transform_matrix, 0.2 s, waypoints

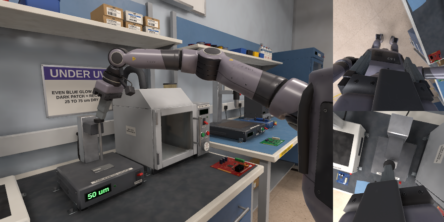R 616 -479 275, 41 -14 -90, -35 -94 -1, 0. L 280 -2 505, 0 0 -100, 0 -100 0, 94. Camera 368 177 365, 3 -99 -12, -100 -2 -3
right matrix: 0.843 -0.351 0.409 0.616 -0.320 -0.936 -0.143 -0.479 0.433 -0.010 -0.901 0.275; gripper: 0.000
left matrix: 1.000 0.002 0.001 0.280 0.002 -1.000 -0.003 -0.002 0.001 0.003 -1.000 0.505; gripper: 0.094

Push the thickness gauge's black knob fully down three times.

right matrix: 0.842 -0.350 0.411 0.617 -0.319 -0.937 -0.143 -0.479 0.435 -0.011 -0.900 0.279
